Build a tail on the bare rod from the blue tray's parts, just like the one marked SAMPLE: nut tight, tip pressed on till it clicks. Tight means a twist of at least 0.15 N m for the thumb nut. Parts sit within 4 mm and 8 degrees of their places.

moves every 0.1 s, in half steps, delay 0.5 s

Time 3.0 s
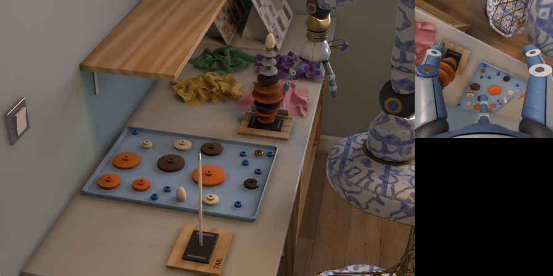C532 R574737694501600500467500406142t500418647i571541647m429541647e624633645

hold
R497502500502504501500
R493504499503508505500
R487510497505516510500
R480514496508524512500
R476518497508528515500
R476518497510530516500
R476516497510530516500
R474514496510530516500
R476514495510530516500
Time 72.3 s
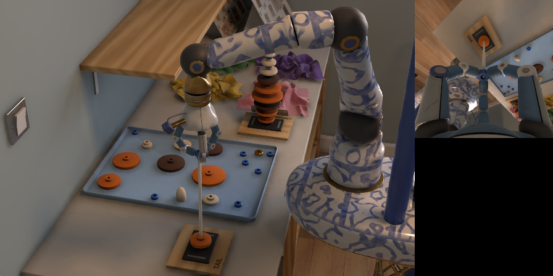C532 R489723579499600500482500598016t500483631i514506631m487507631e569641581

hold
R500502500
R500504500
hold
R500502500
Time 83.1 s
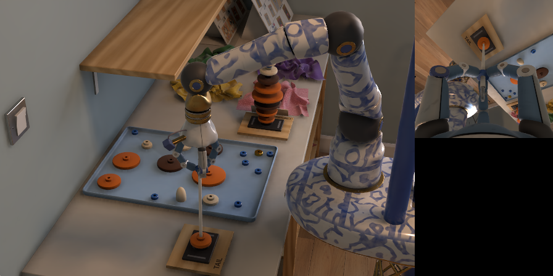C532 R489734580499600500482500598016t500483632i514506631m486506631e567643579

hold
R500502500
R500502500
R500504500
hold
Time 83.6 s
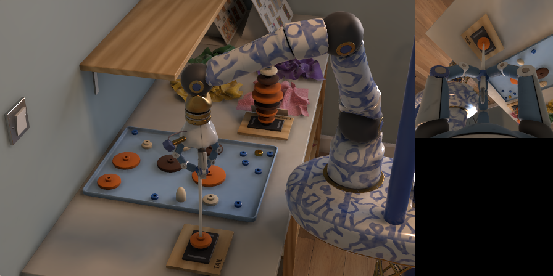C532 R489734580499600500482500598016t500483632i514506631m486506631e567643579

R500502500
R500502500
R500504500
hold
R500502500t500507496i492496495
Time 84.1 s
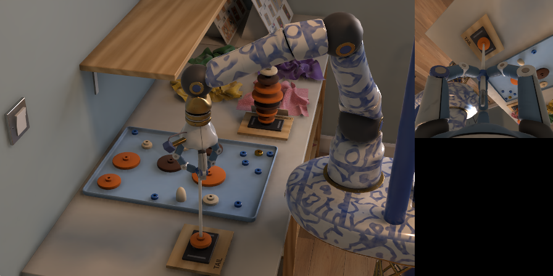C532 R489735580499600500482500598016t500483632i514506631m486506631e567644579

R500502500
R500504500
hold
R500502500
R500502500
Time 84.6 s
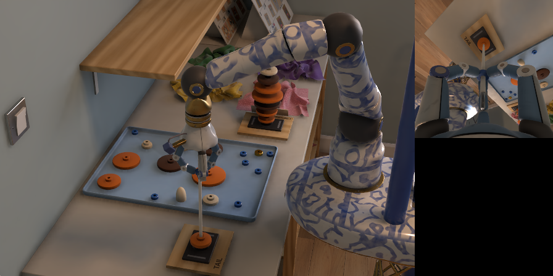C532 R489736580499600500482500598016t500483632i514506631m486506631e566644578

hold
hold
Ri493494495
hold
hold
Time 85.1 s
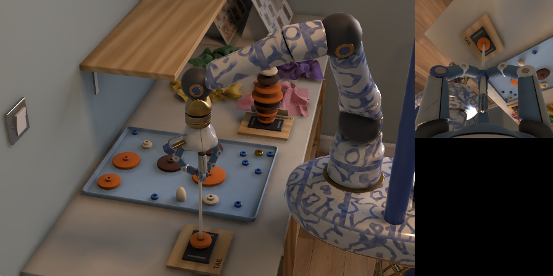C532 R489737580499600500482500598016t500483632i514507631m486506632e566644578

Rt500504498i496497498m504497498
Rt500501500i499500500m501500500
Rt500499500i501501500m499500500
Rt500498500m499501500
Rt500498499i502501499m498501499
Rt500497499i502501499m498501499
Rt500497500i503502500m497501500
Rt500498500m497502500
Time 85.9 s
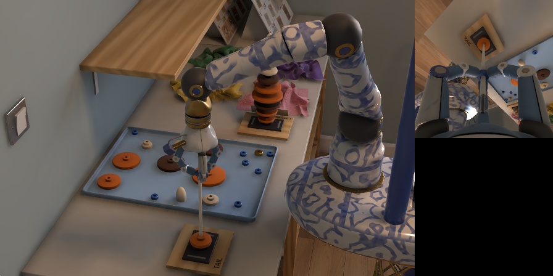C532 R489737580499600500482500598017t500483632i514507632m485507632e566644578

Rt500499501i502502501
Rm499502501
Ri501501501
hold
Rm500501500
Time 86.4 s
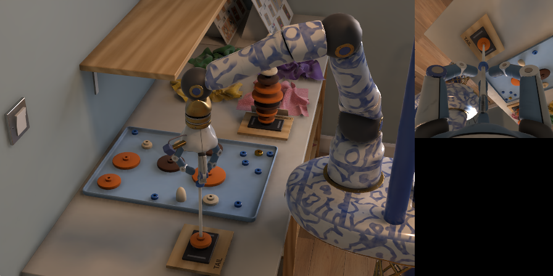C532 R489737580499600500482500598024t500479632i517509631m483508632e566644578

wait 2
R501488498
R501472498
R503452500
R502438501
R502428501500500500500
R500426503
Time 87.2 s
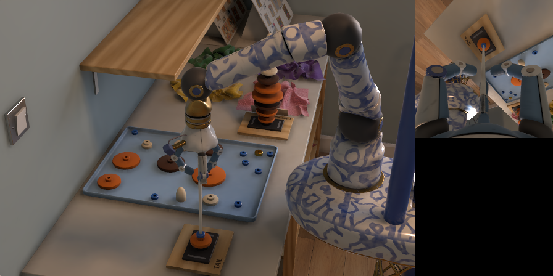C532 R489737580499600500482500598028t500478633i519511633m481511633e566644578

R502440501
R500458500500500500500
R500478500
R500492500
hold
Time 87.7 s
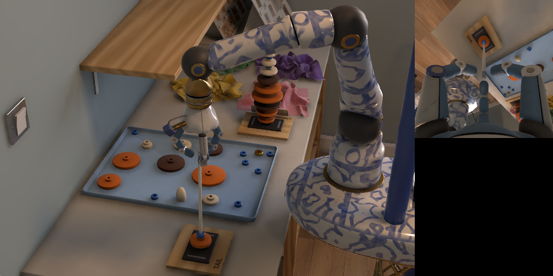C532 R490722580499600499482500598028t500478633i519511633m481511633e570641582

hold
B503500500
B511500500
B522500500
B530500499
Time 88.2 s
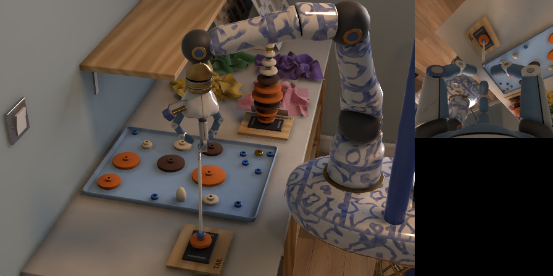C532 R490714580499600499482500598028t500478633i519511633m481511633e571640585

B532500499
B527500499
B518500500
hold
hold
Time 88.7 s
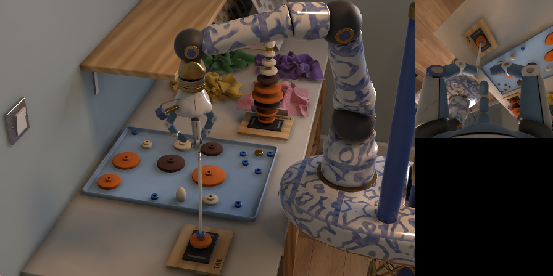C532 R484715582499600500482500598028t500478633i519511633m481511633e567640586

hold
hold
R489510509
R480524517
R462542528
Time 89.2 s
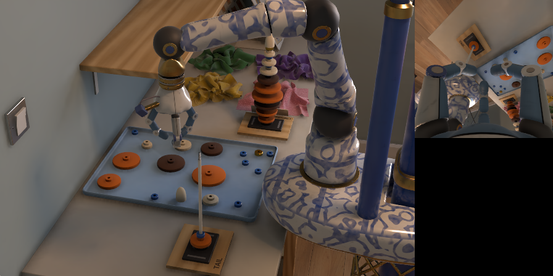C532 R474715585499600499482500598028t500478633i519511633m481511633e556640590

R450556536
R443562541
R442564542
R445564542
R445566542
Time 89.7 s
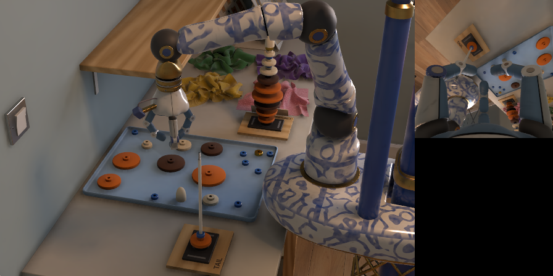C532 R470719588499600500482500598028t500478633i519511633m481511633e551642588

R446566543
R448566545
R452562546499498502500
R454560550499496502500
R454558555500490503500
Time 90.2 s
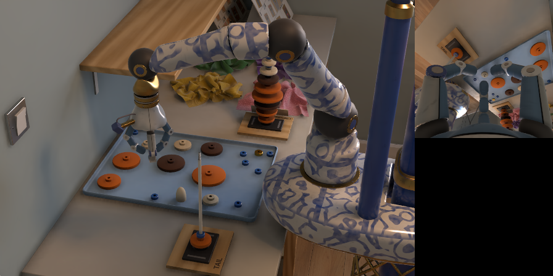C532 R457734598500600500482500598028t500478633i519511633m481511633e538650585

R456556557500482503500e446546525
R457554561500478503500
R459554562500476503500
R460554566499476502500
R462556568500478500500
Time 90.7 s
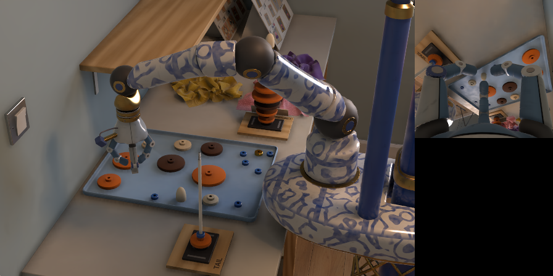C532 R444751610500600499480501598028t500478633i519511633m481511633e521661588

R462558568502478501500
R463560566500476503500
R465556568500476503500
R465552570500478503500
R466550572499486502500
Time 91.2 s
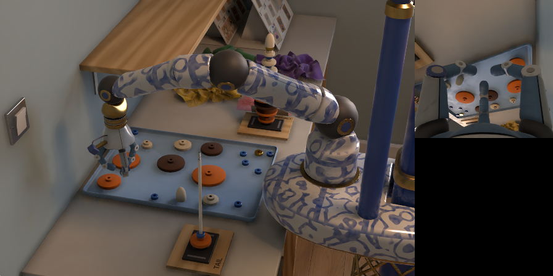C532 R432767628500600499459501591028t500478633i519511633m481511633e505677600

R471550573499492502500
R478542558
R487528539
R494512519
hold
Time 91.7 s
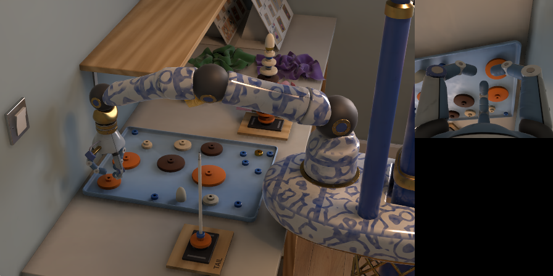C532 R423781643500600499443501582028t500478633i519511633m481511633e497690612

R500500500
hold
hold
R498504499
R500508497
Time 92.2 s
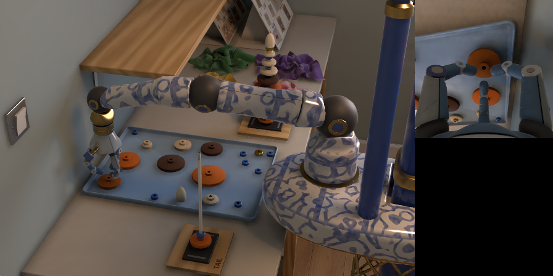C532 R419789654500600498442501581028t500478633i519511633m481511633e494705625

R500510497
R501508496
R500510497
R500510497
R500510500
R500508500
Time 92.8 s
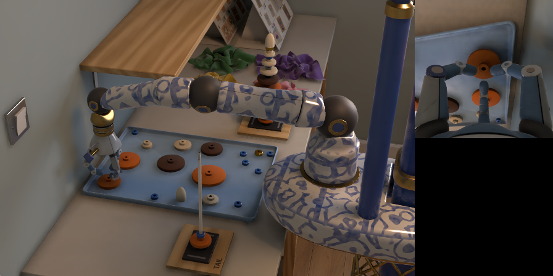C532 R419789654500600499442501581028t500478633i519511633m481511633e494705625

R500506500
R500506500
R500506500
R502508501
R500506500
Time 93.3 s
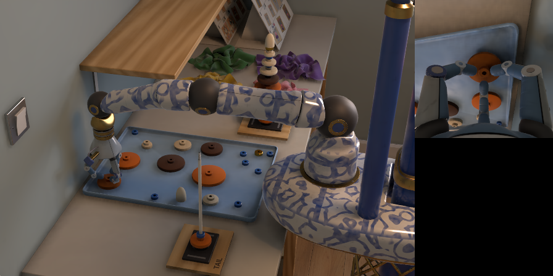C532 R419792653500600499442501581028t500478633i519511633m481511633e494706625

R500506500
R500506500i501501500
R500500500
hold
hold
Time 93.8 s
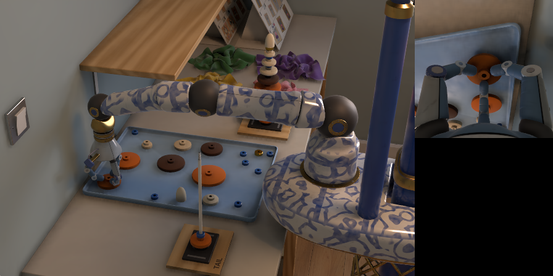C532 R419794653500600499442501581028t500478633i519511633m481511633e494707625

hold
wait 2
R501500498t500502500i499499500m501499500
Rt500505500i496498500m504498500
hold
Rt500504500i496498500m504498500
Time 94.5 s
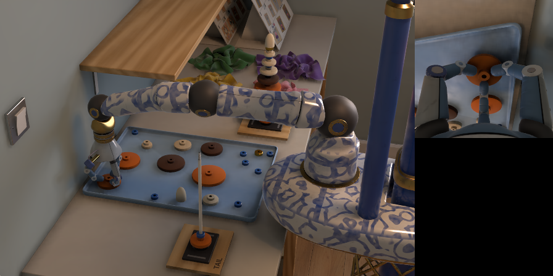C532 R419794653500600499442501581029t500478632i519511632m481511632e494708625

Rt500503500i496498500m504497500
R500502500t500503500i500500501m499500500
Rt500499500i499500500m500499500
R500502500t500501499i497498498m504498498
Rt500503497i494496496m507496496
R500500500t500505497i492495495m509495495
Rt500505497m508496495
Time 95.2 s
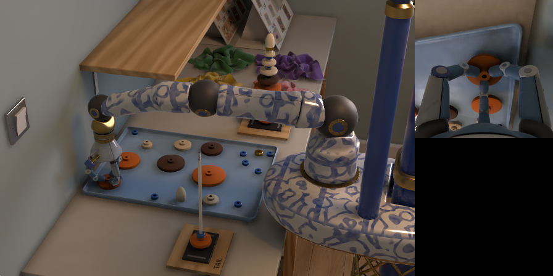C532 R419794653500600499442501581019t500484633i515509633m485509633e494707625

R500500500
Ri493497496m507497496
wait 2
R500494500
R500488500
R501482496
R502480491
R502476486
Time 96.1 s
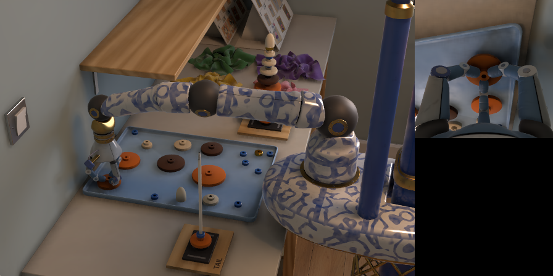C532 R419795653500600499442501581017t500484632i514508632m486508632e494708625

R504474480
R508474473
R509476468
R506486478
hold
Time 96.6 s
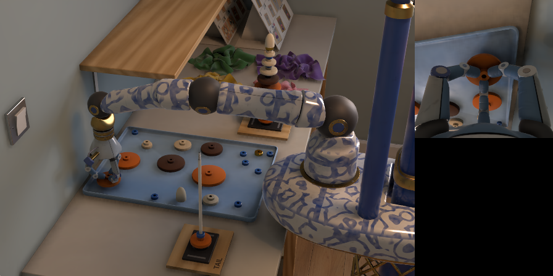C532 R419791652499600499442501581017t500484632i514508632m486508632e494705624

R501500498
hold
hold
R508488491500506500500t500505497i492496495m508495495
R517474478500512500500t500506496i491495494m509495494
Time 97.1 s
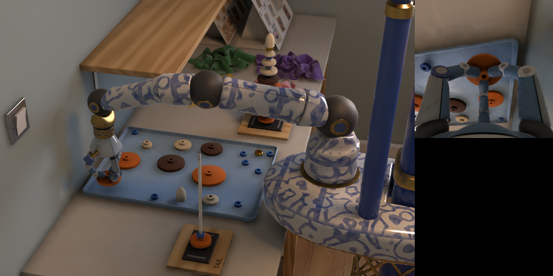C532 R421786646499600499442501581017t500484632i514508632m486508632e495697618

R527458457500520500500i490495494
R535448442501526498500
R540442436501528498500
R543440436501530498500
R543440439501530498500
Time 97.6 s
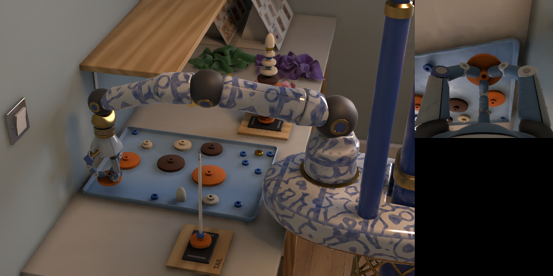C532 R422783644499600499445501584016t500484632i514508632m486508632e496693615

R543440439501528498500
R544440440500526497500
R547438443498520499500e551450454
R543432448500512500500
R541426448
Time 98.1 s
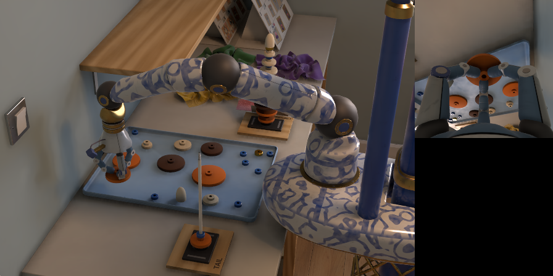C532 R433769629499600500468500595016t500484632i514508632m486508632e505676600

R539426452
R541428456500500497500
R544430456
R545430457
R544428459
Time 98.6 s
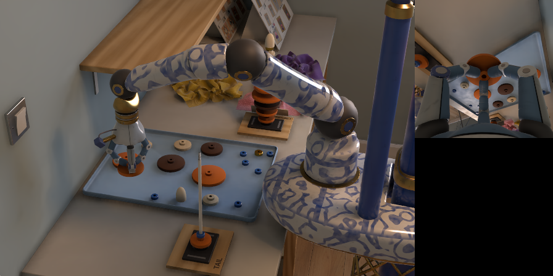C532 R443754616498600500482500598016t500484632i514508632m486508632e516664591

R543426460
R541426459
R541428456
R547432456
R552438455
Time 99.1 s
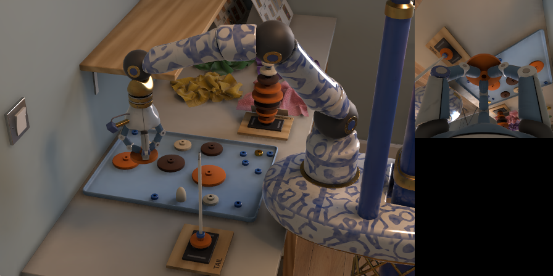C532 R455736604498600499482500598016t500484631i514508632m486508632e532652588

R560444459e558474516
R563450462
R567462463
R570478466
R567492466i491494493
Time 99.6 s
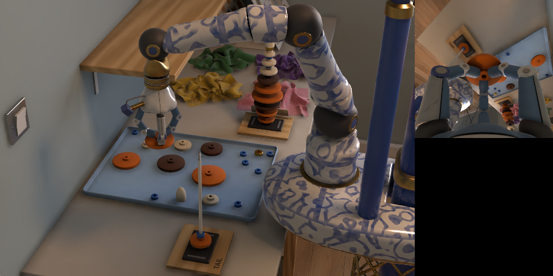C532 R468716592498600499482500598016t500484631i514508632m486508631e550641591

R560504468
R538518478
R515528489
R503522497
hold
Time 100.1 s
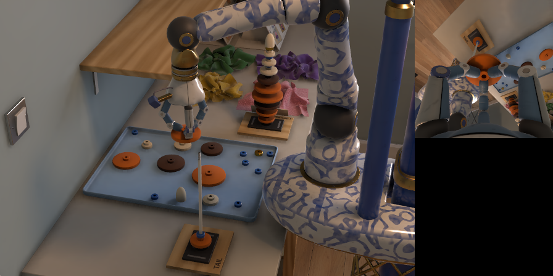C532 R484709583498600499482500598016t500484631i514508632m486508631e562636599

hold
hold
R497504500
R497508500
R497512500
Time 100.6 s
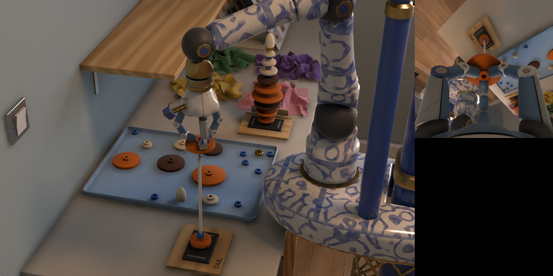C532 R490713579499600500482500598016t500484631i514508632m486508631e566634604

R496512502
R494508500
R497504500
R500502500
hold
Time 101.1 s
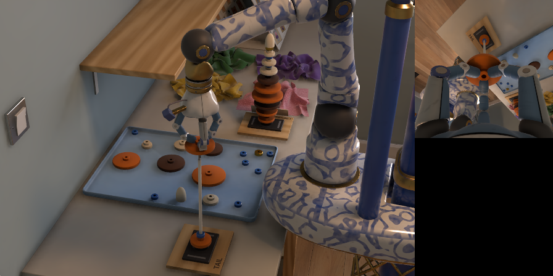C532 R490714579499600500482500598016t500484631i514508632m486508631e566634604

hold
hold
R500502500
R500506500
R502508501
R502510501
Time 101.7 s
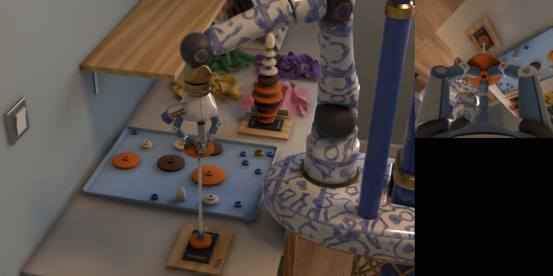C532 R489716579499600499482500598016t500484631i514508632m486508631e566635602

R500512500
R500512500
R500512500
R500510500
R500510500
R500512500
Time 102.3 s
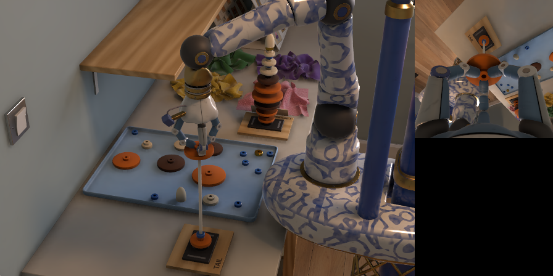C532 R489718579499600500482500598016t500484631i514508632m486508631e565635602

R500512500
R500510500
R500510500
R500512500
R500498500
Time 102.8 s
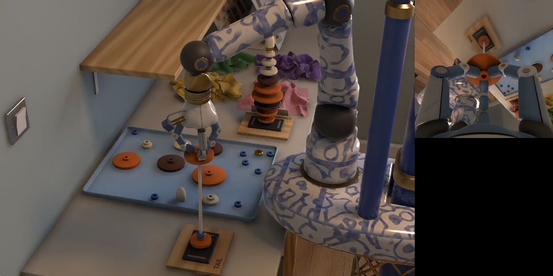C532 R489721579499600499482500598016t500484631i514508632m486508631e565635601

R500498500
hold
hold
hold
hold
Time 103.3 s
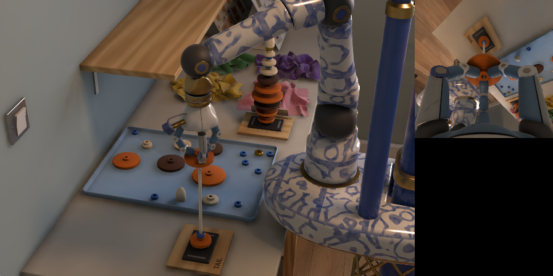C532 R489723579499600499482500598016t500484631i514508631m486508631e564635600

hold
R502500501
R502502501
R502504501
R500506500
R500508500
R500510500
R500512500
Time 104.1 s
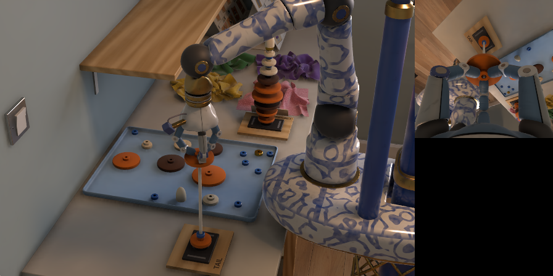C532 R489723579499600499482500598016t500484631i514508631m486508631e565635601

R500512500
R500512500
R500510500
R500510500
R500512500
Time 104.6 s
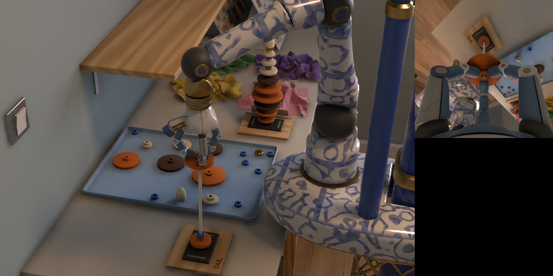C532 R490725579499600500482500598016t500484631i514508631m486508631e564635600

R500512500
R500512500
R500512500
R500512500
R500512500
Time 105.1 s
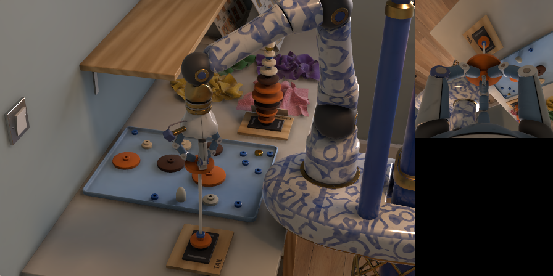C532 R490728579499600500482500598016t500484631i514508631m486508631e564636599

R500512500
R500512500
R500510500
R500510500
R500512500
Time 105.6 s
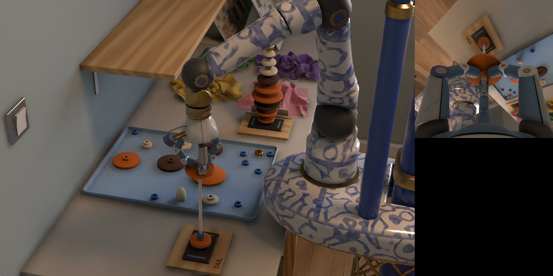C532 R490732579499600500482500598016t500484631i514508631m486508631e563636597

R500512500
R500512500
R500512500
R500512500
R500508500
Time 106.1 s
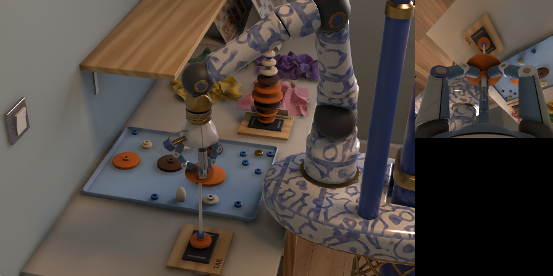C532 R490735579499600499482500598016t500484631i514508631m486508631e562637596

R500504500
hold
hold
Rt500505498i492496496m507496496
Rt500502499i497498498m503498498
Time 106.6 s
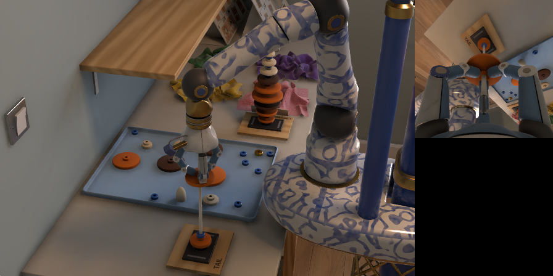C532 R490738579499600500482500598016t500484631i514508631m486508631e561637595

Rt500499500i501500500m499500500
Rm499501500
Rt500498500i502501500m499501500
Rt500498500m498501500
Rt500497500i503502500m497501500
hold
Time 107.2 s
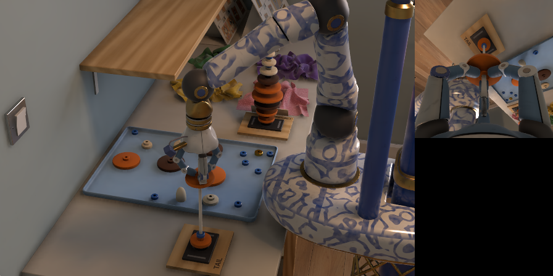C532 R490738579499600499482500598017t500484632i515508631m486508631e561637594

Rt500498500m498501500
hold
Rt500498501i501501501m499501501
Rm499501501
hold
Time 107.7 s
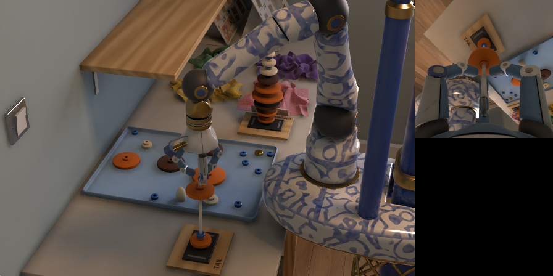C532 R490738579499600499482500598024t500480632i518510632m483509632e561637594

hold
R500484500t500501500i499500500
R502466501
R503438503
R503416503
R500408506
R492416509
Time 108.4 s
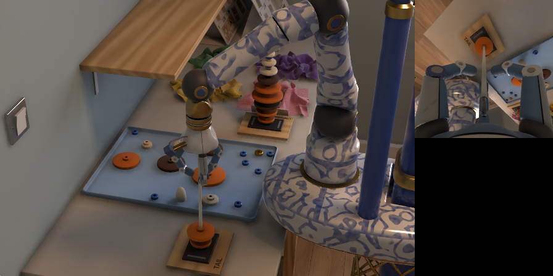C532 R490738579499600500482500598028t500478633i519511633m481511632e561637594

R473440519m501500500
R454466529
R442498539501498498500
R442524545500494500500
R451548547500488500500
